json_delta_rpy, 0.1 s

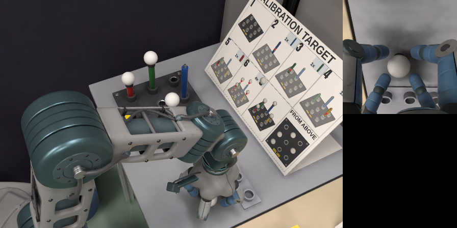R 149 -444 35, 0 0 -100, 95 -31 0, 54, tips 0 -36 157, 36 0 157, 0 36 157, -36 0 158. Base. Camera -207 -368 823, 60 2 -80, 3 -100 -1

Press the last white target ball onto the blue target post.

{"arm": {"grip": 0.34}}
